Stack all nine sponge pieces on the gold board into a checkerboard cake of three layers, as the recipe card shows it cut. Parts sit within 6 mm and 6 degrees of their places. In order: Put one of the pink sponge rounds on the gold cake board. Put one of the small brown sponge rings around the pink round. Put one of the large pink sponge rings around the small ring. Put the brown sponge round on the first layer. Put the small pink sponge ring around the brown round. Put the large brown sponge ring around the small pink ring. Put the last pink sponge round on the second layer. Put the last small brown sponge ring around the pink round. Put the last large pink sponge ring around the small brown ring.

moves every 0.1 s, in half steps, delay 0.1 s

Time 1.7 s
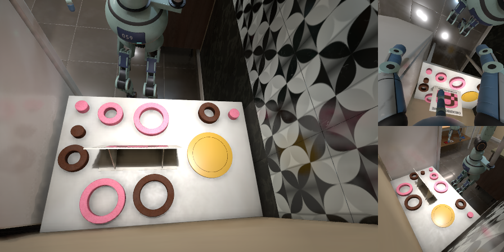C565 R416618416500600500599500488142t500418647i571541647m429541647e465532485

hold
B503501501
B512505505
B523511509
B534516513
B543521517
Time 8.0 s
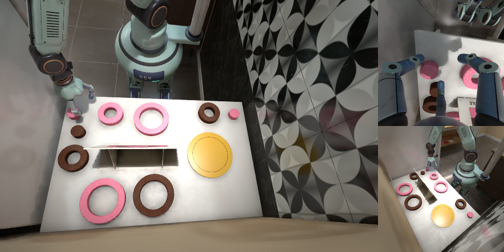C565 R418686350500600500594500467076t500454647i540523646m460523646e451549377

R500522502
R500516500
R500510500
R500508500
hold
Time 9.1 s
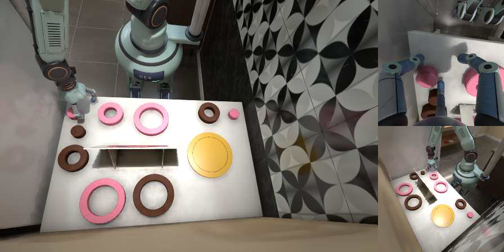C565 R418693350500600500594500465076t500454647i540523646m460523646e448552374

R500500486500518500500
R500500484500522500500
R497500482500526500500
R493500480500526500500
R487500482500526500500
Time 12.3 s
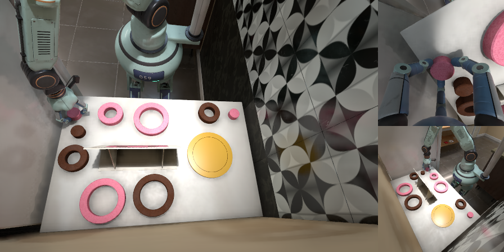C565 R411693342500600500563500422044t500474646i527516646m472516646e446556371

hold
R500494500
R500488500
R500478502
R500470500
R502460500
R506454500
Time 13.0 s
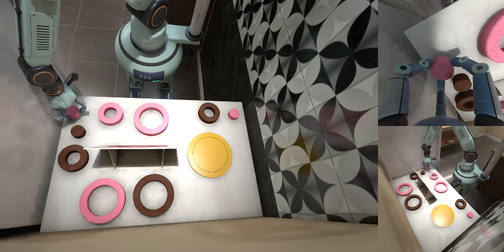C565 R411689342500600500563500422044t500474646i527516646m472516646e448553373

R518450501
R532450499
R552460496
R568476494
R576488494500498500500
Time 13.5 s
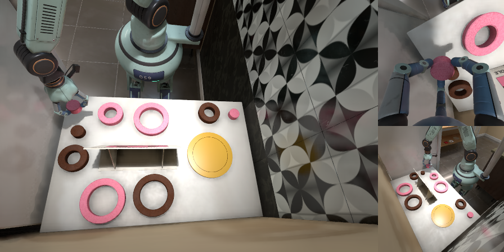C565 R419676341500600500563500422044t500474646i527516646m472516646e457545380

R578494496500496500500
R578498494500494500500
R578498492500492498500
R580498492500490498500
R582500492500490498500
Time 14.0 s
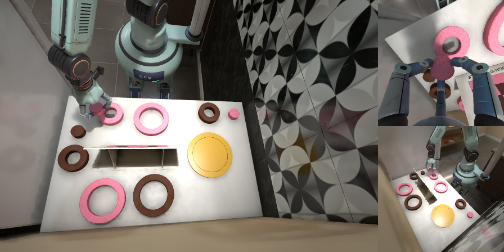C565 R440674340499600500566500425044t500474646i527516646m472516646e468541383

R582500492500488498500
R582498494500484498500
R580498494500484498500
R580500498500482498500
R580502498500480498500
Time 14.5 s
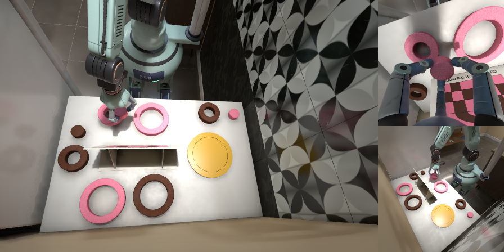C565 R462674338499600500575501434044t500474646i527516646m472516646e476539385

R580502498500480498500t500508497i489495496m511494496
R580502498500480498500
R578502498500480498500
R576500500500480498500
R576498500500478498500
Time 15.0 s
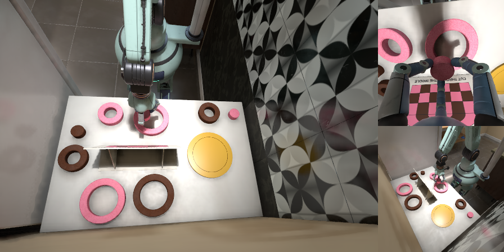C565 R484674337499600500586501449043t500474646i527516646m472516646e483539385

R580498500500478498500
R580500502500478498500
R578500500500478498500
R578498496500478498500
R578498490500480498500
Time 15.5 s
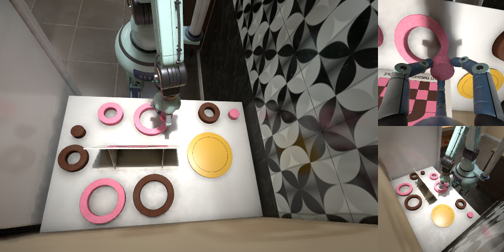C565 R504674337499600500594501466043t500474646i527516646m472516646e490540384

R578502484500480498500
R575502476500480500500
R571500468500482500500
R565500460500482498500
R563500454500484498500
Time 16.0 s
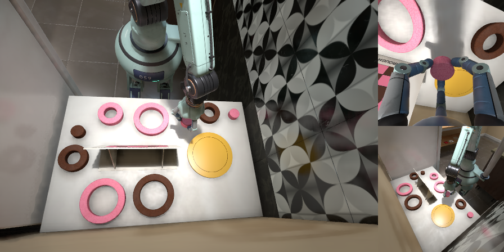C565 R525674333499600500599501485043t500474646i527516646m472516646e498544379

R562498448500486498500
R560500446500486498500
R558502444498488498500
R558506442498490500500m512495496
R552512447500492500500
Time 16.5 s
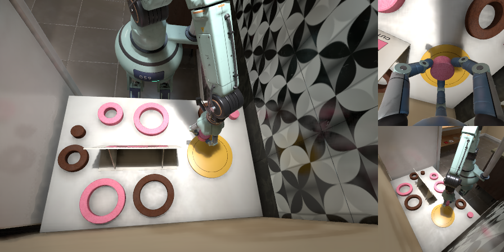C565 R543674317500600500600500500043t500474646i527516646m472516646e507552370

R545520455500494498500
R531530467
R517538478
R506538490498500500500
R500534496
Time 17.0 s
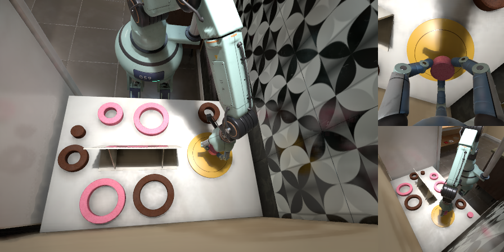C565 R554681306500600501600500505043t500474646i527516646m473517646e515563361

R500524500
R500516500
R500508500
hold
hold
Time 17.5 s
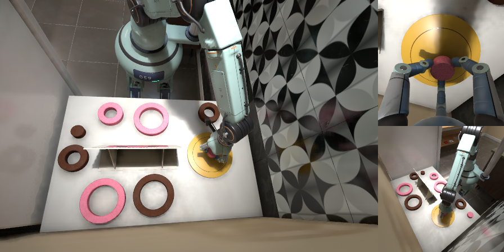C565 R554687306500600500600500505043t500474646i527516646m473517646e516566359

R500502500
R500504500
R498506498
R498508498
R500512496
R502516496
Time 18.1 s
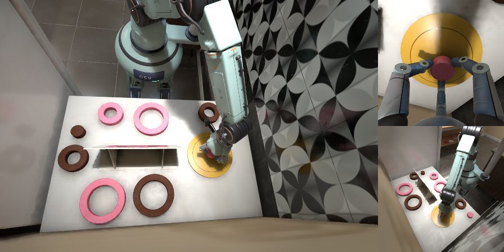C565 R554688306500600500600500505043t500474646i527516646m473517646e516567358

R500516498
R500512498
R500508500
hold
hold
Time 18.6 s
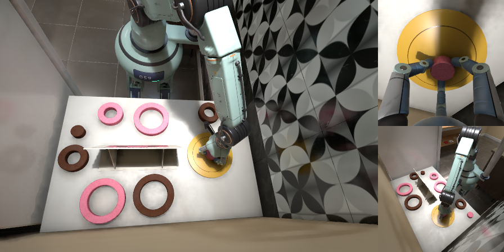C565 R554691305500600500600500505043t500474646i527516646m473517646e517569357

R500504500t500506498i492496497m508495497
Rt500502499i497499499m503498499
Rt500499500i501500500m499501500
Rt500497500i502501500m497502500
Rt500495500i504502500m496502500
Rt500484500i512507500m489506500
Rt500486500i509505500m492504500
Rt500491500i505503500m495502500
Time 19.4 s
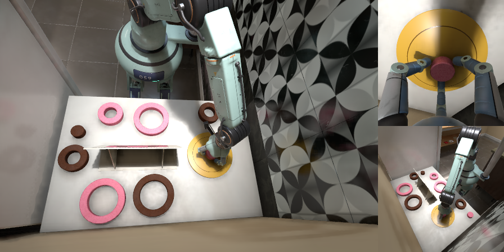C565 R554692305500600500600500505057t500466646i533519646m467520646e517569357

hold
hold
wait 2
R500496500t500499500
R500490500t500496500i503502500m497502500
R500482502
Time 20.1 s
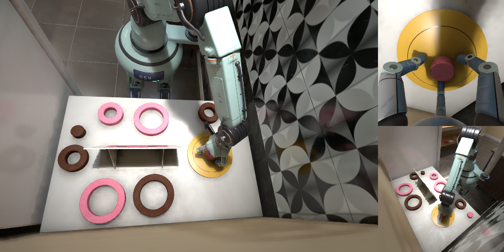C565 R554691305500600500600500505071t500457646i538522646m462522646e517569357

R500474502t500494500i505503500m495503500
R500464502t500496500
R500458506t500495500i505503500m495503500
R501456520
R501458538t500495500i505503500m495503500
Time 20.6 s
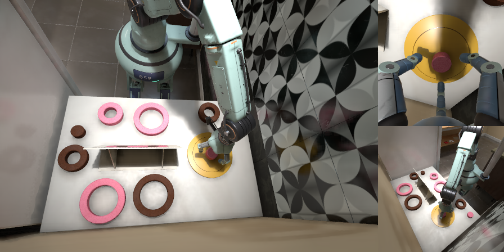C565 R554682306500600500600500505085t500449646i544525646m456525646e515564360

R500472558
R500486570t500495500i504502500m496502500
R498494574t500496500m497502500
R498496576t500495500i504502500m496502500
R500498576t500496500m496502500
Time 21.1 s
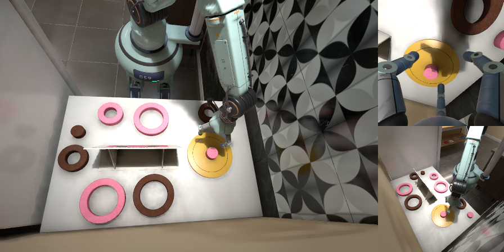C565 R554677323500600499600500505098t500443646i549528646m451528646e513554370

R500498576t500496500i504502500m496502500
R500498576t500496500i504503500m496502500
R502500576
R500504572t500496500i504503500m496502500
R500510566
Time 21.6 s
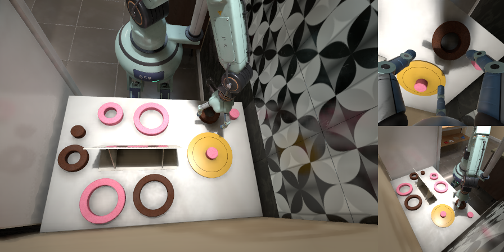C565 R554677345500600499600500505110t500437646i554532646m446531646e511548380

R501520548t500495500i505502500m495503500
R499530530t500497500i503501500m497502500
R500532514t500495500i504502500m496503500
R502528504
R502520502
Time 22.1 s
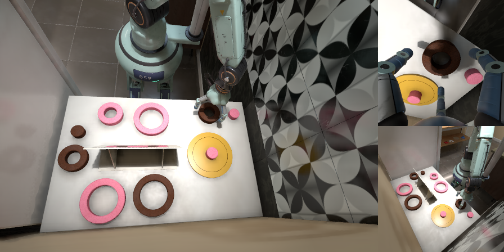C565 R554682354500600500600500505121t500431647i559534646m441534646e514548382

R500514500i501501500
hold
hold
hold
R500502500
R500506500
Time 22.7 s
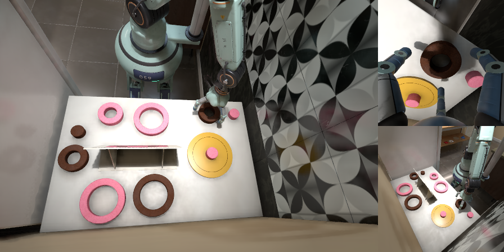C565 R554686354500600500600500505126t500429647i561535646m439536646e516549380

R500512498
R500516498
R500520500
R500522500
R500522500
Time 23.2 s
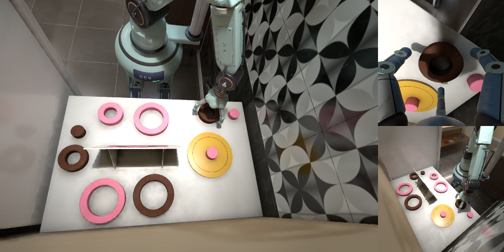C565 R554689354500600500600500505126t500429647i561535646m439536646e518551378

R500518500
R498512500
R498508500
hold
hold
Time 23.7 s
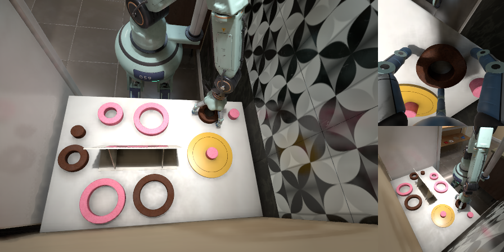C565 R554694354500600500600500505126t500429647i561535646m439536646e520554376

hold
Rt500506500i495497500m505497500
hold
Ri495497500
Rt500502500i495497500m505497500
Ri495497500m505497500
Rt500502500i495497500m505497500
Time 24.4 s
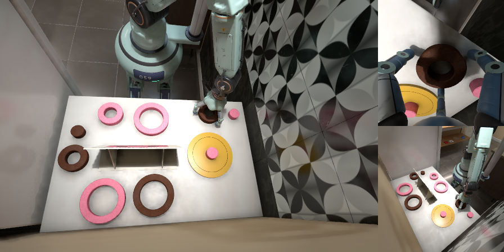C565 R554693354500600500600500505113t500435647i555532646m444532646e520554376

Rt500503500i495497500m505497500
Rt500504500i495497500m505497500
Rt500504500i495497500m505497500
Rt500504500i499499500m501499500
Rt500504500
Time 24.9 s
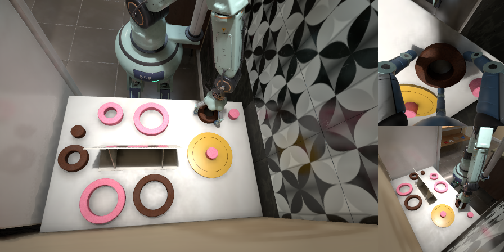C565 R554693354500600500600500505099t500439647i548528646m451528646e520554376

Rt500504500
Rt500501500i497499500m503499500
Rt500504500i492496500m508495500
Rt500507500i488493500m512493500
Rt500509500i487493499m513492499
hold
Rt500509500
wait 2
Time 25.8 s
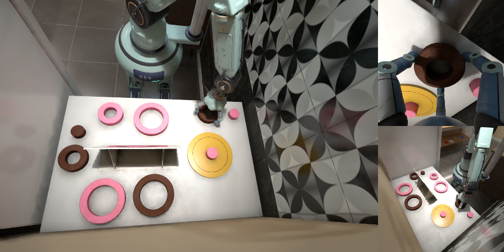C565 R554693354500600500600500505094t500443646i546526646m453527646e520554376

R500496500
R500490500
R500480500
R502472500
R502460500
R500452498
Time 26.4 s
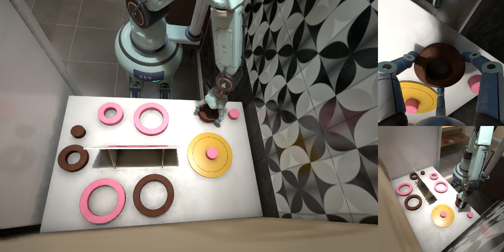C565 R554690354500600500600500505094t500443646i546526646m453527646e518551378

R500446488
R501448474
R501458452
R500472432
R500484420
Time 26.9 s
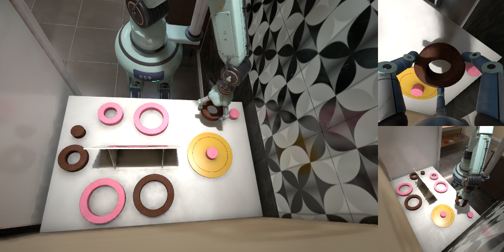C565 R554676348500600500600500505094t500443646i546526646m453526646e511546382

R500494418
R502496420
R504496418
R502496420i489493499
R500498424
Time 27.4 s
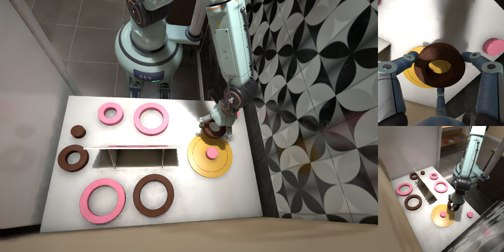C565 R555674326500600501600500505094t500443646i546526646m453526646e512552373

R500502428
R502506434
R502516448
R501526464
R503530482
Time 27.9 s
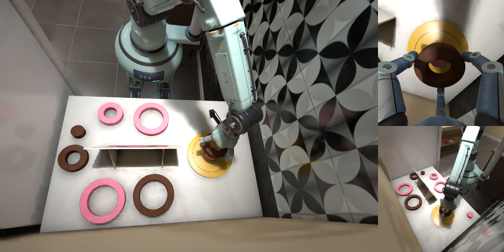C565 R555675309500600501600500505094t500442647i546526646m453526646e514560363

R500528494
R500522500
R500512500
R500506500
hold
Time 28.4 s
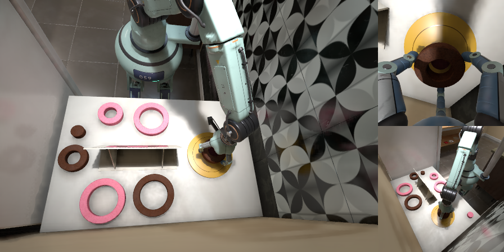C565 R555682305500600500600500505094t500442647i546526646m453526646e516564360

hold
hold
R500502500
R502504500
R502506502
R502510502
